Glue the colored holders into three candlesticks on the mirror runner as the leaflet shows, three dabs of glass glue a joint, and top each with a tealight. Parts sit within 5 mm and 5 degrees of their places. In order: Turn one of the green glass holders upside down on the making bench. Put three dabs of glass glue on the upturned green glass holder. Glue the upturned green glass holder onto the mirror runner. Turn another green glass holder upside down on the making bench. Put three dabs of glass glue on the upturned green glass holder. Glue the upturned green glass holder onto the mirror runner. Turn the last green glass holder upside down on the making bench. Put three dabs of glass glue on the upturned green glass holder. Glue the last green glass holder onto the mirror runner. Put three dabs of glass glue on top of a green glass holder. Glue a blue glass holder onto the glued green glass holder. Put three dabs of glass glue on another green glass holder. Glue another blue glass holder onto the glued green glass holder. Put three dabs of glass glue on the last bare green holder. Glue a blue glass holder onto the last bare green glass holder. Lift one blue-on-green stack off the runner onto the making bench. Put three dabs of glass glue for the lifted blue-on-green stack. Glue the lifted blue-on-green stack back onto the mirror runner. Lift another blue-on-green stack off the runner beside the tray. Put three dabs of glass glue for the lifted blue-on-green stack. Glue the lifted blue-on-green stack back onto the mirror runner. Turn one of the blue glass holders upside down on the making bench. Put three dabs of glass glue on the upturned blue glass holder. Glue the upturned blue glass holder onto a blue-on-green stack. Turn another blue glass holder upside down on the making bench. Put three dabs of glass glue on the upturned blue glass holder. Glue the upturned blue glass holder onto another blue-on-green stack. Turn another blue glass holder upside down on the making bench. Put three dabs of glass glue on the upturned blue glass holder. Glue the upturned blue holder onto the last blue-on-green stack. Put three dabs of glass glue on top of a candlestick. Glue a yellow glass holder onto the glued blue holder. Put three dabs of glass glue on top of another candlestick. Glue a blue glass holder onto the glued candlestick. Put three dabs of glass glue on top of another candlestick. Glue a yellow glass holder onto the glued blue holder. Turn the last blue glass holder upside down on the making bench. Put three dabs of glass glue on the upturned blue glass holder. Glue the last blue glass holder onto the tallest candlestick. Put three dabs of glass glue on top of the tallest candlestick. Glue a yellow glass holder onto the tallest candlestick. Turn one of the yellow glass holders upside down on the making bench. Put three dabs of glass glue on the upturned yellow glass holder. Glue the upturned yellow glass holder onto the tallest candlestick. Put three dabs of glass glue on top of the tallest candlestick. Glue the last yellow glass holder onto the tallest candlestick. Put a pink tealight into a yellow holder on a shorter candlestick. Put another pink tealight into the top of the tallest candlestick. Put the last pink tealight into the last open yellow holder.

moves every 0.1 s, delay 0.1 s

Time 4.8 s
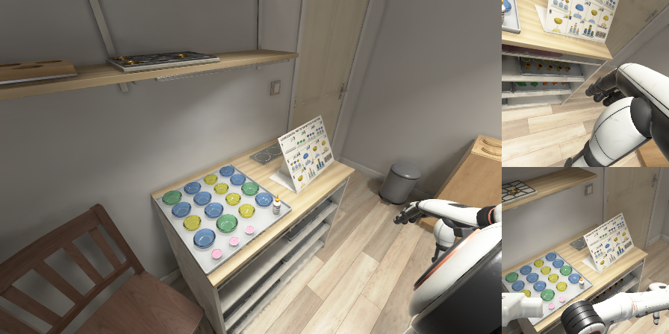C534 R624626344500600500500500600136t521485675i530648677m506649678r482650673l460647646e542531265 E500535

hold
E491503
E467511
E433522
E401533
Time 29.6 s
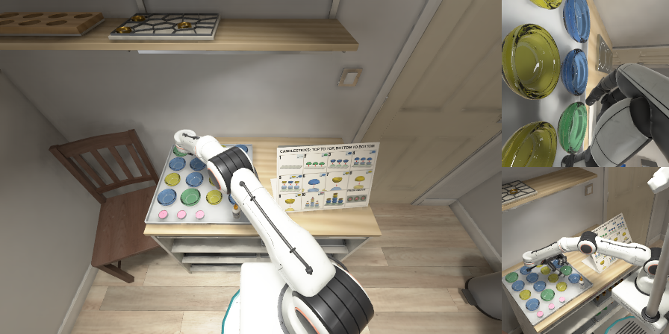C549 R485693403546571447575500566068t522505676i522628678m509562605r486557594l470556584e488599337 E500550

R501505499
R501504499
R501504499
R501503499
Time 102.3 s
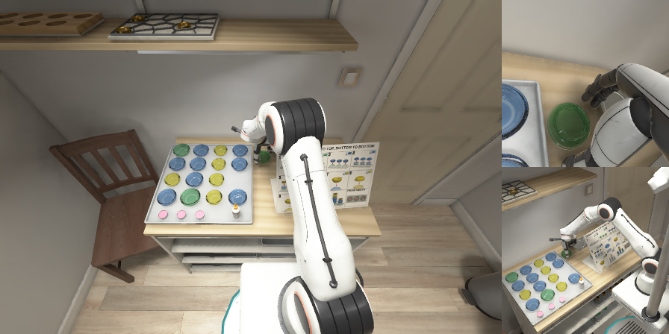C549 R519694440499600500561501579104t521504676i534629678m509629678r486557594l470555584e522562335 E500550

hold
hold
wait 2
R501501499
R501503498
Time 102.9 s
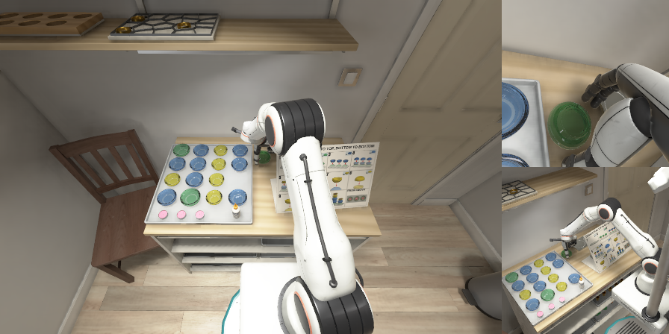C549 R519694440499600500561500579104t521504676i534629678m509629678r486557594l470555584e522562336 E500550

R501504498501501500500
R501504499
R501504499
R501504499
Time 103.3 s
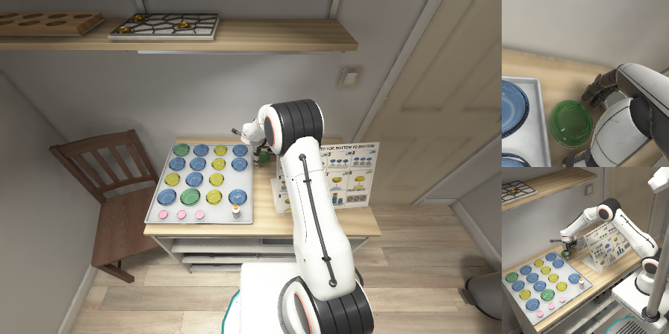C549 R519696440499600501562500578104t521504676i534629678m509629678r486557594l470555584e522563336 E500550

R501504498
R501503498
hold
hold
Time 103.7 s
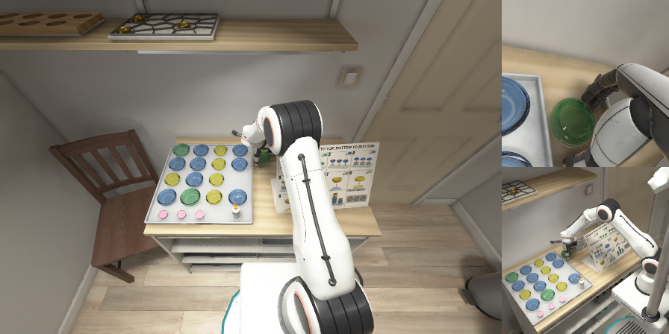C549 R519698440499600501562500578104t521504676i534629678m509629678r486557594l470555584e522564337 E500550

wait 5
Rt500507500i500494500m500495500
hold
R501499498t500506500i500494500m500495500
Rt500505500i500499500m500495500
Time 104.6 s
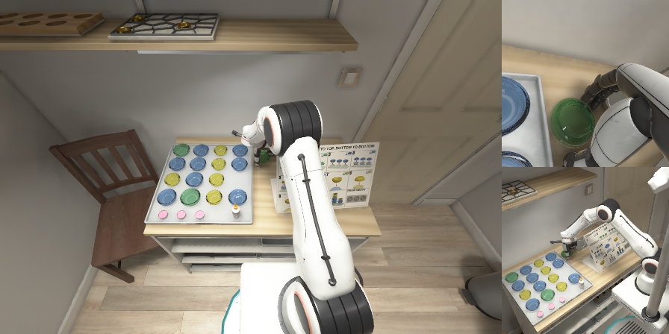C549 R519698440499600501562500578093t521510676i534625678m509625678r486557594l470555584e522564337 E500550

Rt500505500m500495500
Rm500495500
Rt500504500m500495500
Rt500504500m500495500
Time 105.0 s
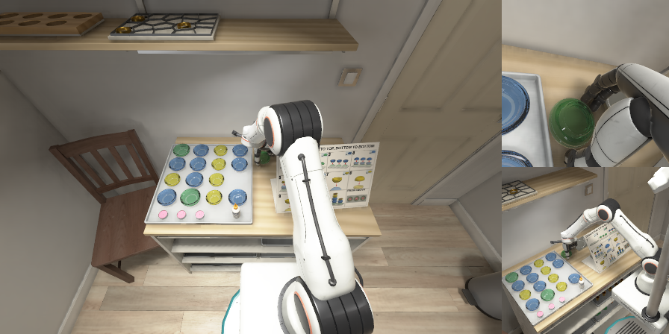C549 R519698439499600501562500578085t521515676i534624678m509619678r486557594l470555584e522564337 E500550

Rt500504500m500495500
Rt500504500m500495499
Rt500503500m500500499
Rt500503500m500501500
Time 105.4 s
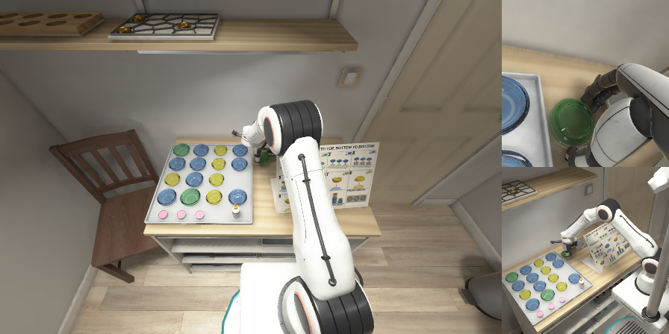C549 R519698439499600501562500578078t521520676i534624678m509615678r486557594l470555584e522564337 E500550

Rt500501500i500497500m500498500
Rt500505500i500495501m500496500r500500497l501501498
Rt501509499i499494500m500494499r500500496l501501496
Rr500500496
Rt501509499i500495500m500495499r500500496l501501496
R500498499t501510499m500495499r500500496l501501497
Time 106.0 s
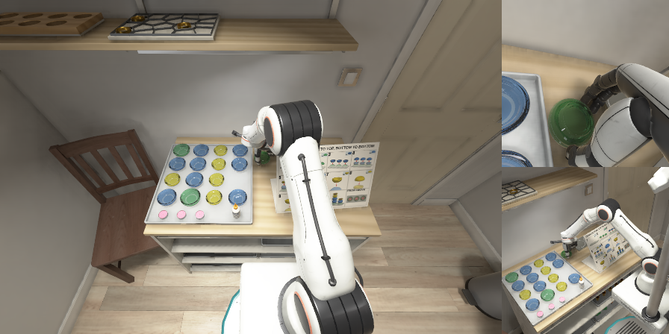C549 R519698439499600501562500578075t521521676i533622678m508613678r486557589l470556581e522564337 E500550

R500495499i500494500r500501496l500501497
R500491499t500509499r500501496l500500497
R500488499t500509499i499494500m500495500r499501496l500501497
R500489499t500503500r499501496l500501497
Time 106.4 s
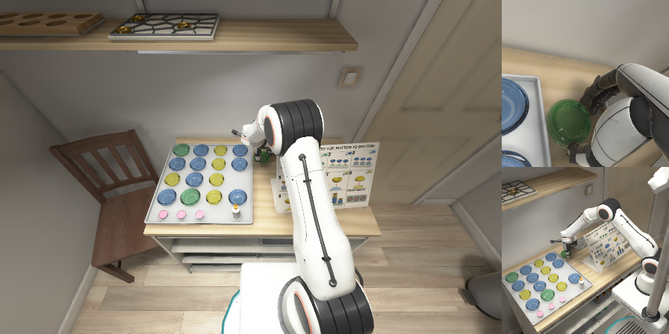C549 R519696439499600501562500578065t521527676i534618678m508609677r486558584l470557576e522563336 E500550

R500493499t500502500i500497500m500497500r499502498l500501499
R501496499t500502500i500497500m500497500r500501500
Rt500498501m501499501r500498512l501497510
R501500499t500501501i500495500m501497501
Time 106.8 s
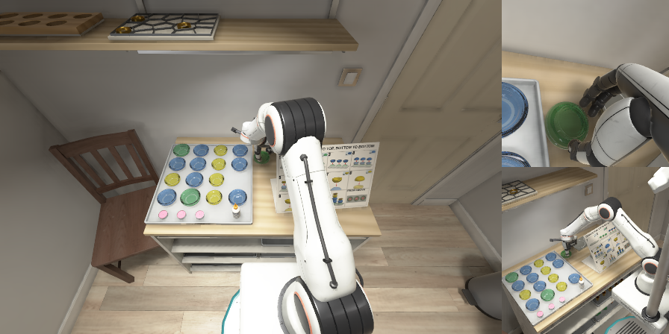C549 R519694439499600501562500579057t521531676i533614678m508605677r486559583l469558575e522561335 E500550

Ri500495500m500496501
Rt500503500i500495500m500495500l500500502
Rt500503500i500501500m500500499
Rt500503500m500502500
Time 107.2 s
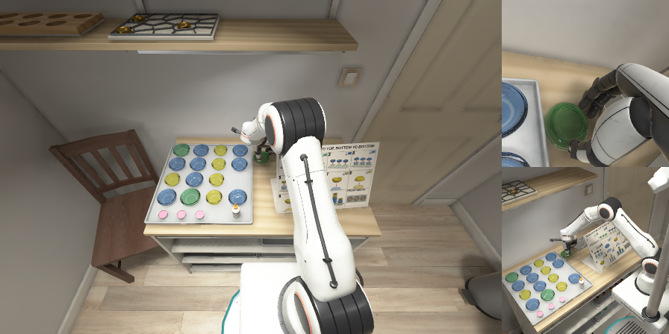C549 R519694439499600501562500578052t521531677i533609678m509601678r486557594l470556584e522561335 E500550

Rt500503500m500502500
Rt500494500i500495500m500503500
R500498500500497500500t500486500i500501500m500508500
R499497501500494500500t500480500i500507500m500513500
R498497501500491500500t500482500i500516500m500516500
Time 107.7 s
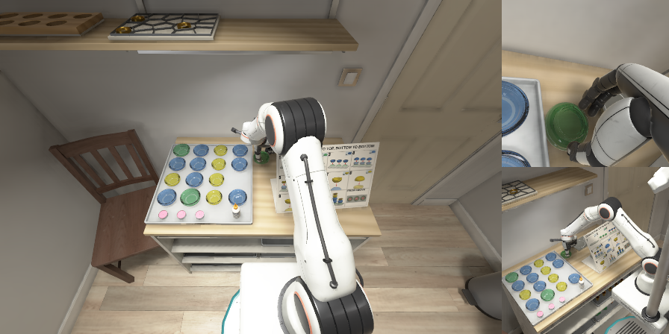C549 R519694440500600501560500580065t521524677i533610678m509609678r486557594l470556584e522561335 E500550

R498497502500489500500t500484500i500517500m500517500
R498496503500487500500t500489500i500512500m500513500
R498495503500486500500
R498496503500487500500
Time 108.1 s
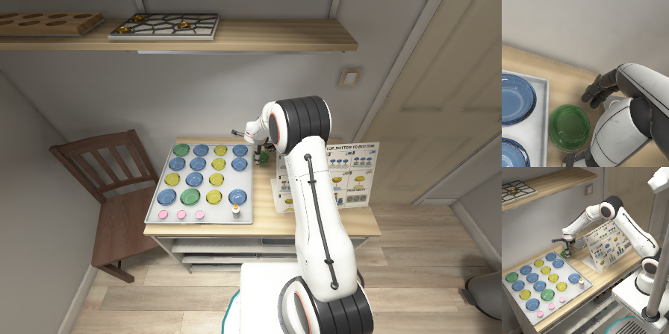C549 R517693441500600500544500590103t521504677i533629678m509629678r486557594l470556584e524560334 E500550

R498497503500488501500
R499497502500489501500
R500497501500492500500
R500497500
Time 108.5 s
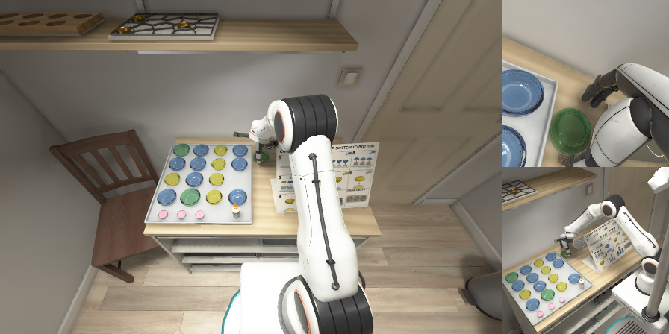C549 R516692442500600500528500596105t521503677i533630678m509630678r486557594l470556584e526558334 E500550

hold
R500499499501500501500
hold
hold
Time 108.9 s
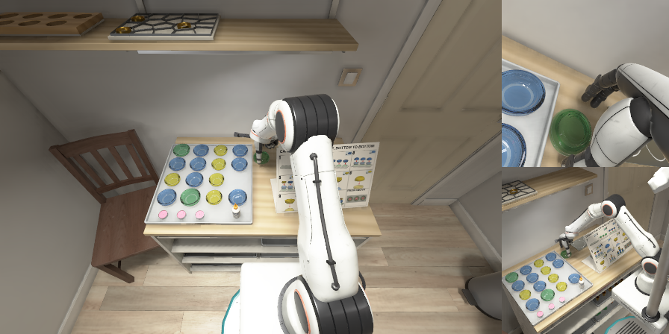C549 R516692442500600500526500597105t521503677i533630678m509630678r486557594l470556584e527558334 E500550

R501499499499503500500
R501500499499506500500
R501501499499508500500
R501502499499509501500
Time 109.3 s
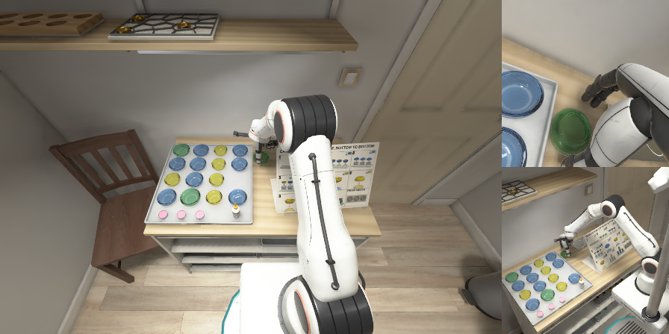C549 R516692442500600499532501595105t521503677i533630678m509630678r486557594l470556584e526559334 E500550

R501504500499507501500
R501507500499504500500
R501509499
R501509500
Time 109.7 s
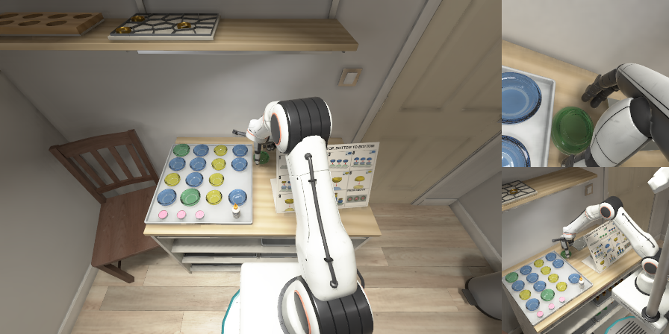C549 R516695443499600497540503591105t521503677i533630678m509630678r486557594l470556584e525561335 E500550

R501508499
R501504499
R501500499
hold
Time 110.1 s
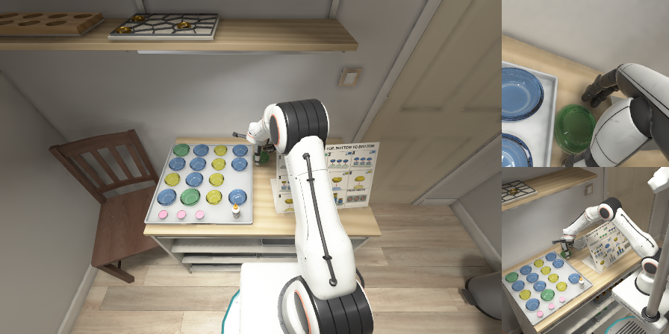C549 R517698443499600498540503592105t521503677i533630678m509630678r486557594l470556584e525563337 E500550

hold
R500500499
hold
R500501499501501500500
R501501499
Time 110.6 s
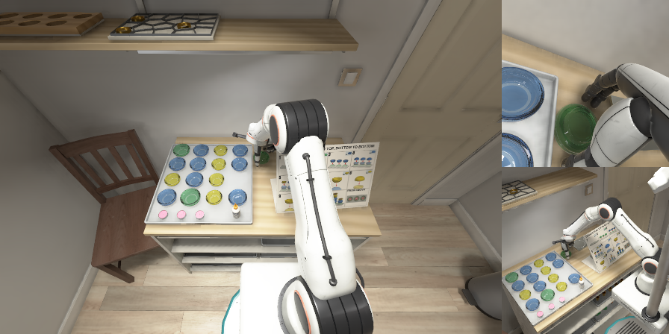C549 R516698443499600498540502591105t521503677i533630678m509630678r486557594l470556584e525563337 E500550

R501502498
hold
R500502498m500501500
R501499499
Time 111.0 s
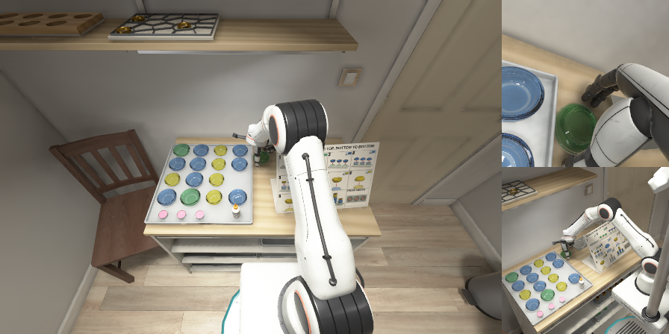C549 R517699443499600499541502591105t521503677i533630678m509630678r486557594l470556584e524563337 E500550

hold
hold
hold
hold
hold
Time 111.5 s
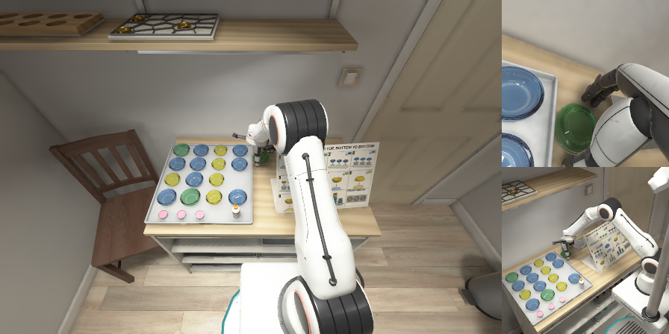C549 R517698443499600498541502591106t521503677i533630678m509630678r486557594l470556584e524563337 E500550

R500499499501500499500
R500500498502499499500
R499500498
R500500498502500499500
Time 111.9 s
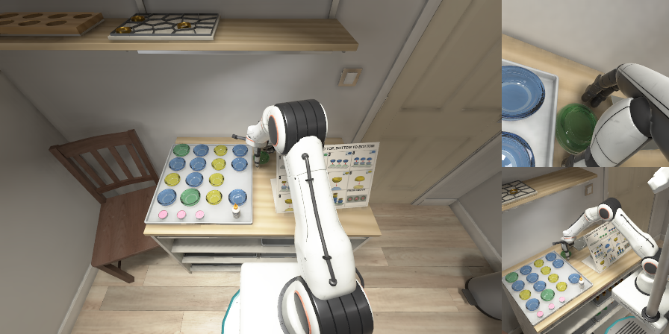C549 R516699442500600500540500592106t521503677i533630678m509630678r486557594l470556584e524563337 E500550

hold
hold
hold
hold
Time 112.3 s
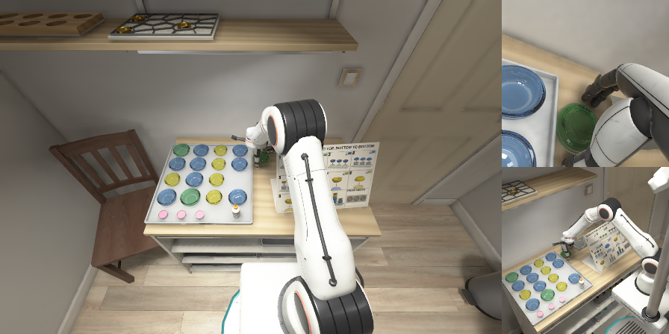C549 R516699442501600501540498591106t521503677i533630678m509630678r486557594l470556584e524563337 E500550

Rt500502500i500498500m500497500
Rt500504500i500496500m500495500
Ri500496500m500495500
Rt500505500i500496500m500495500
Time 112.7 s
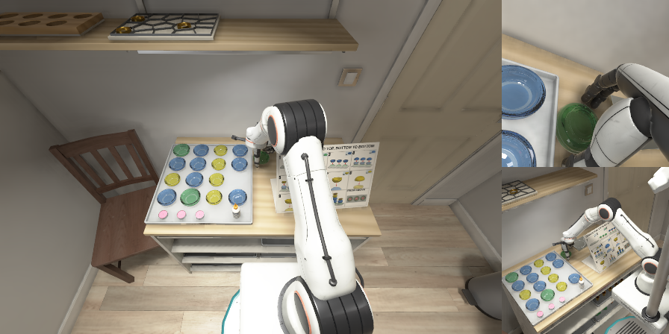C549 R516699442501600501540499591101t521504677i533627678m509627678r486557594l470556584e524563337 E500550

Rt500505500i500496500m500495500
Rt500505500i500496500m500495500
Rt500505500i500496500m500495500
Rt500505500i500496500m500495500
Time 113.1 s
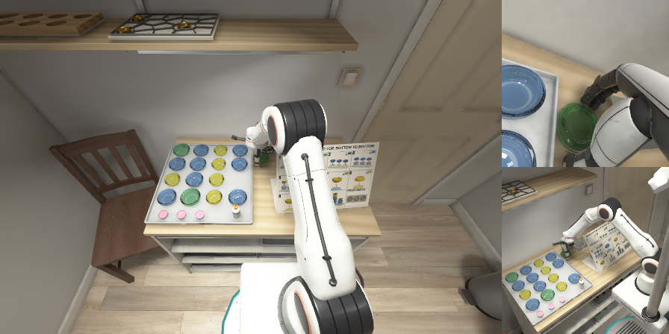C549 R516699442501600501540499591092t521507677i533622678m509621678r486557594l470556584e524563337 E500550

Rt500505500i500496500m500495500
Rt500506500i500495500m500501500
Ri500495500m500501500
Rt500506500i500501500m500502500
Rt500502500i500500499m500499500
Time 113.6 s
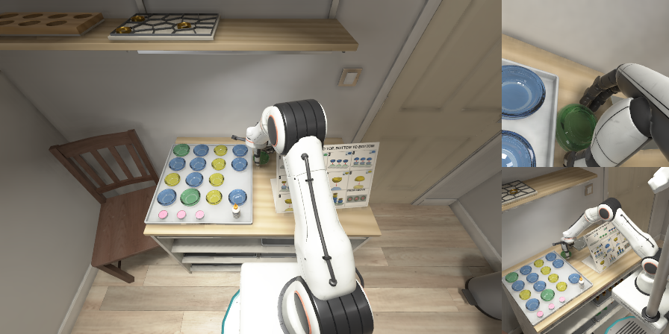C549 R516699442501600501540499591085t521512676i534618678m509618678r486557594l470556584e524563337 E500550

Rt501506501i500497500m500497500r500500499l500500499
Rt501511500i500494500m500494499r500500496l500500496
Rt501514500i500494500m500494499l501501496
Rr500500496l501501496
Rt501514499i499493499m500495499r500500496l501501496
Rr500501496
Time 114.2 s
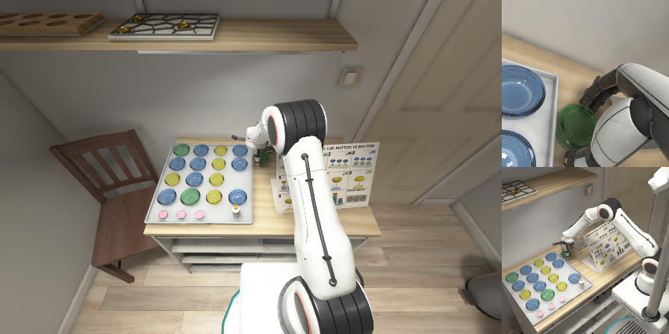C549 R516699442501600501540499591081t521513677i534617678m509615678r486557589l470556580e524563337 E500550

Ri499493500r500501496l500501497
R501499500r500501496l500501497
R501498500
R501497500r500501496l500501497
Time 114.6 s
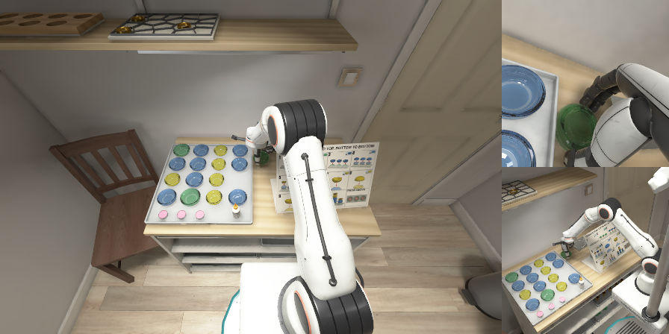C549 R516699442501600501540499592081t521514677i534617678m509615677r486558584l470558576e524563337 E500550

R501495500
R501492500
R501490499t500513499r499502498l500501499
R501490499
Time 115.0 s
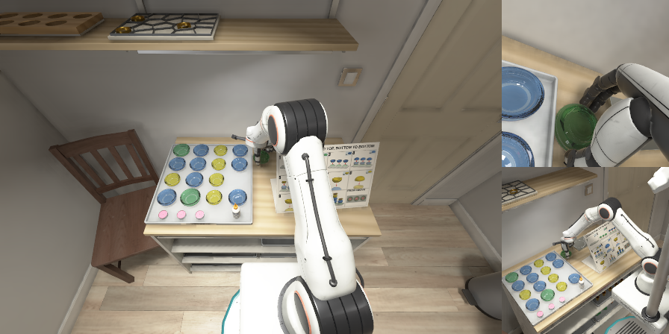C549 R517697442501600501540498591081t521514677i534617678m509615677r486559581l470559573e524562336 E500550

R501490499
R501492499
R501494499
hold
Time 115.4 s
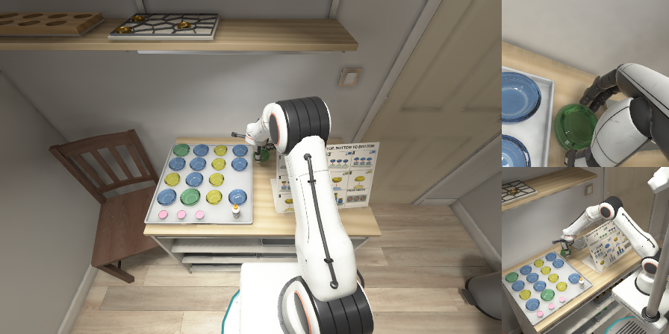C549 R517694442501600502540498591081t521514676i534617678m509615677r485560580l469560572e524560335 E500550

hold
R500498499
hold
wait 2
R502498499500501501500
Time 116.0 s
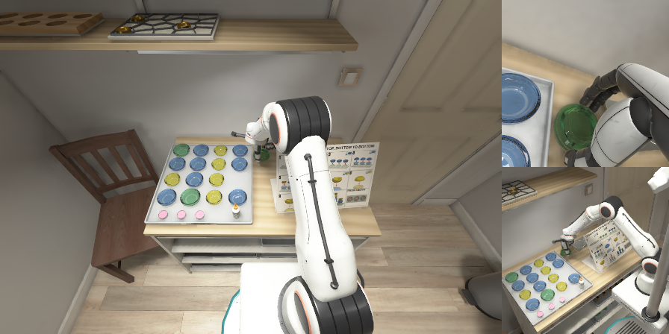C549 R517693442501600501540498591081t521514676i534617678m509615677r485560580l469560572e524560334 E500550

R503497500500502501500
R505494501500503500500
R507493501500504500500
R511492502500506500500
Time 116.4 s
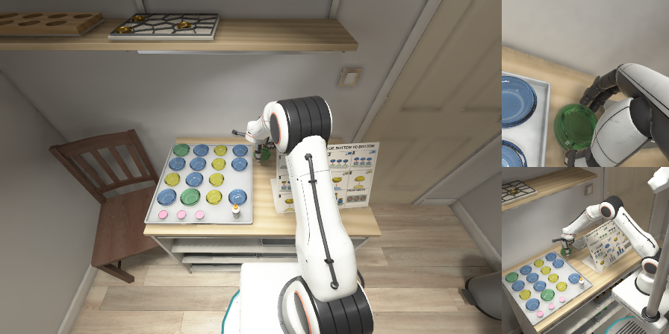C549 R518692443500600501544499590081t521514676i534617678m509615677r485560580l469560572e525560334 E500550

R514493502500507500500
R520494503500508500500
R525495504500509500500
R531496506500510500500
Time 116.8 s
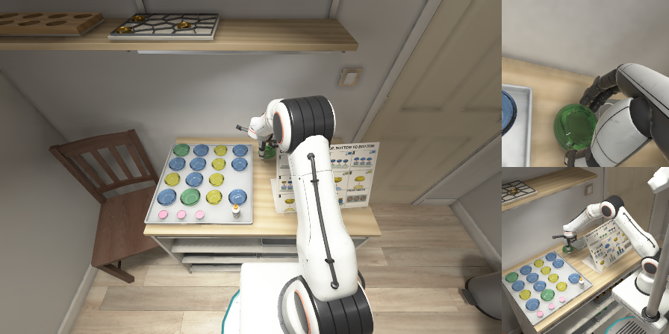C549 R525690444500600501554499584081t521514676i534617678m509615677r485560580l469560572e526560335 E500550

R534496506500511500500
R536496506500511500500
R536495506500511499500
R537496505500511499500
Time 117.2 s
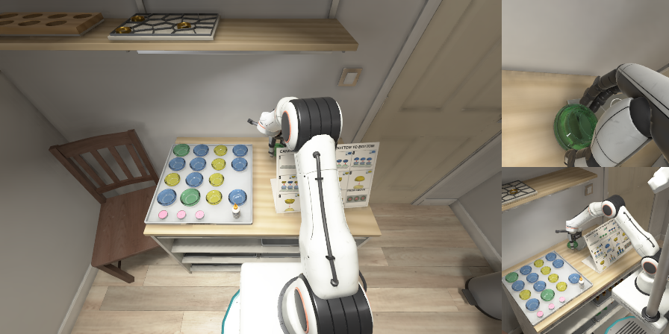C549 R539689447500600501566499575081t521514676i534617678m509615677r485560580l469560572e530561337 E500550

R536496505500511499500
R536496505500510500500
R536497504500509500500
R536498502501507499500
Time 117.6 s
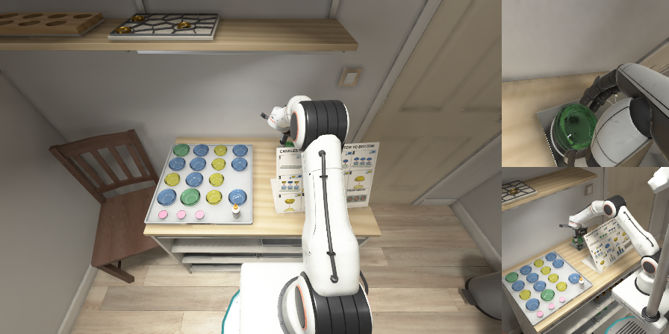C549 R555688450500600500578500563080t521514676i534617678m509615677r485560580l469560572e536564339 E500550

R535499500501505499500
R536499498500505499500
R536499498500505499500
R536500499500505499500
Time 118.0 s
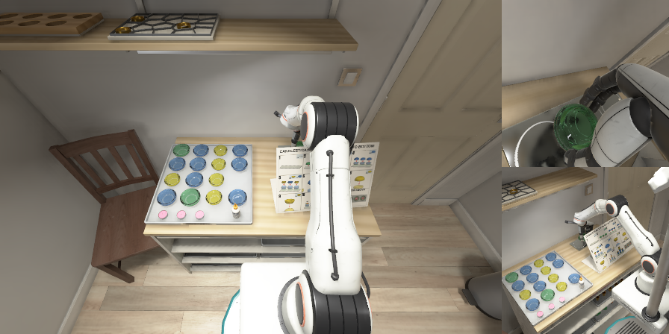C549 R571688450501600500583499556080t521514676i534617678m509615677r485560580l469560572e542566341 E500550

R534501500500505500500
R534499500501505500500
R536498499501505499500
R536498500501504499500t502513499m500495500r500501500
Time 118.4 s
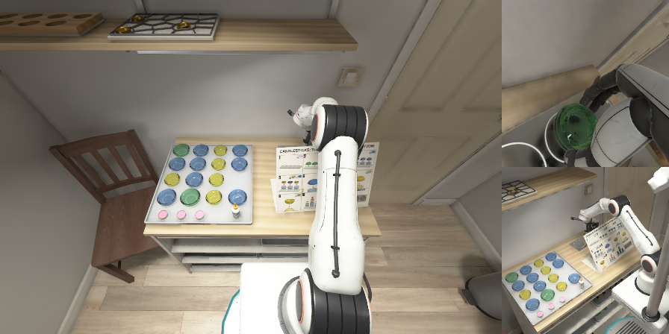C549 R586689450500600500587500550080t521514676i534617678m509615677r485560580l469560572e548569342 E500550

R536499500500504499500
R534499500500505500500
R532500500500505500500
R527501499501503499500
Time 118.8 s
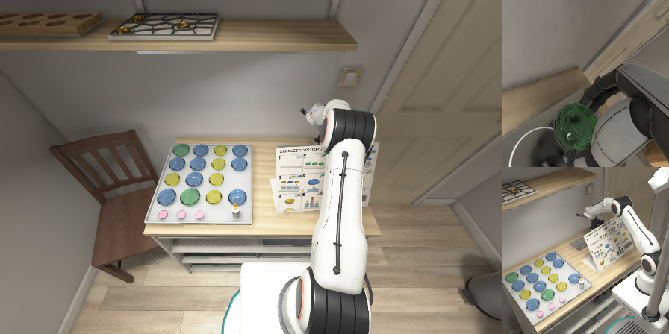C549 R601689450500600500590500543080t522515676i534617678m509615678r486561580l469560572e554573343 E500550

R520504498501502499500
R513505499
R508506499
R505506499
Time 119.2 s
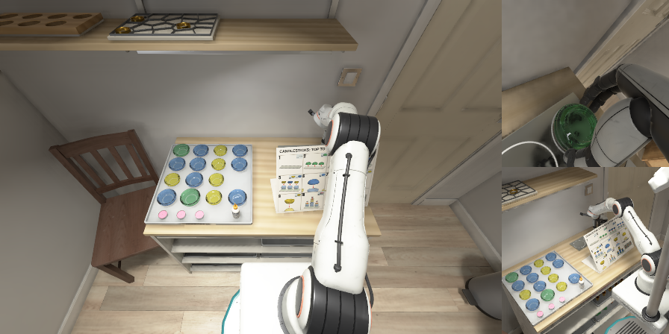C549 R609691450501600500591499541080t522515676i534617678m509615678r486561580l469560572e559576344 E500550

R503505499
R502503500
hold
hold
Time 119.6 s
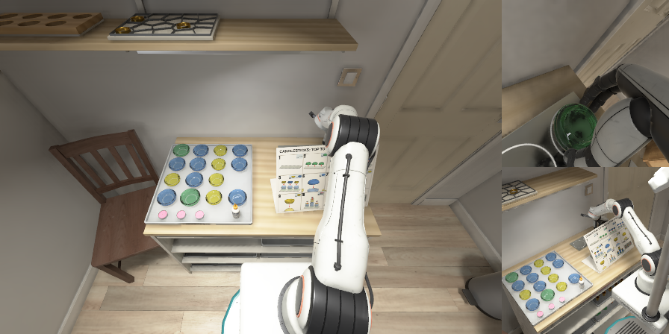C549 R611694450501600500591499541080t522515676i534617678m509615678r486561580l469560572e560578345 E500550

Rt500513499
R499499499500501500500
hold
R499499499500500500500
hold
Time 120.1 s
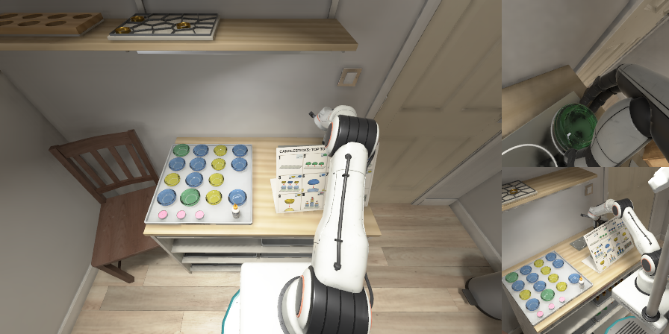C549 R611694450501600500591499541080t521515676i534617678m509616678r486561580l469560572e559579345 E500550

R499498498
R498499497
R498500497
R498501498
R499501499
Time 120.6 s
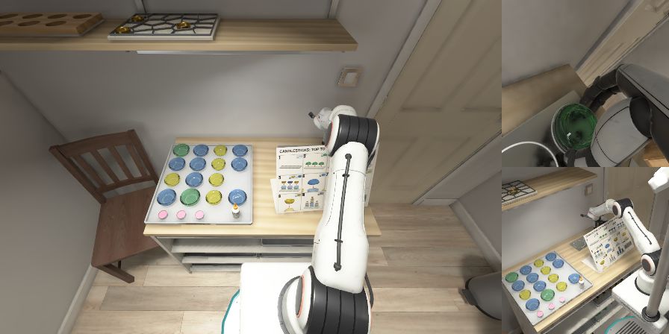C549 R610694450501600500591499541080t521515676i534617678m509616678r486561580l469560572e559578345 E500550

R500501500
R500500500
R500500499
R499501499
